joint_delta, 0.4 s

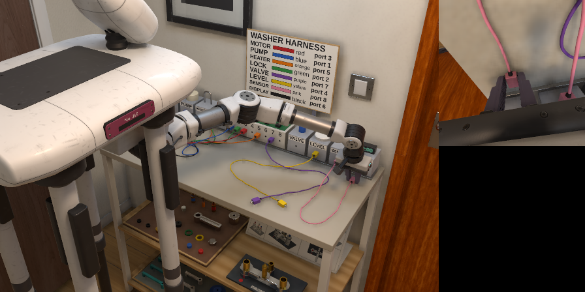R joints 11 90 104 63 103 72 103, 800 -428 17, 34 0 -94, 1 100 0, 21. Torso joints 678. Base. Camera -544 -790 965, 70 49 -52, 57 -82 -1

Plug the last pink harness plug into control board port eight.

R496506497507497505499479 B500500500
